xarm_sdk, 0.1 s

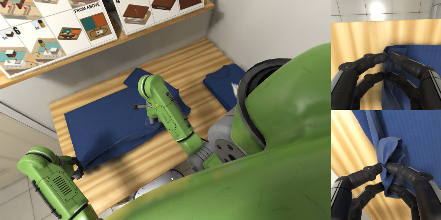R 386 -158 962, 0 0 -100, 92 -39 0, 0, tips 18 -9 144, 18 6 143, -18 7 143, -18 -7 144. L 369 272 885, 0 0 -100, 100 -6 0, 0, tips 19 9 144, 18 -5 143, -18 -9 144, -18 8 144. Base. Camera 87 -32 1658, 40 -24 -89, -51 -86 0
right.set_servo_cartesian([386.4, -157.5, 962.4, -179.7, 0.0, 66.9])
right.set_gripper_position(0)
right.move_thumb(18.0, -9.4, 144.0)
right.move_index(18.4, 5.8, 143.0)
right.move_middle(-18.4, 7.2, 143.4)
right.move_ring(-18.4, -7.2, 143.6)
left.set_servo_cartesian([369.3, 271.6, 884.6, -179.9, 0.0, 86.7])
left.set_gripper_position(0)
left.move_thumb(19.1, 8.9, 144.3)
left.move_index(18.4, -4.9, 142.5)
left.move_middle(-18.4, -8.5, 143.9)
left.move_ring(-18.4, 7.7, 143.6)
base.move(0.0, 0.0, 0.0)

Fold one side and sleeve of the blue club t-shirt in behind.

right.set_servo_cartesian([390.3, -158.0, 957.9, -179.2, 0.0, 66.9])
right.move_thumb(18.4, 12.7, 131.0)
right.move_index(18.4, -25.0, 122.9)
right.move_middle(-18.4, -24.4, 123.0)
right.move_ring(-18.4, 23.9, 123.2)
left.set_servo_cartesian([373.6, 271.8, 883.1, -179.2, 0.3, 86.7])
left.move_thumb(18.7, -13.5, 131.1)
left.move_index(18.4, 24.5, 123.0)
left.move_middle(-18.4, 24.6, 122.6)
left.move_ring(-18.4, -25.2, 122.4)
base.move(0.1, -0.1, 0.0)
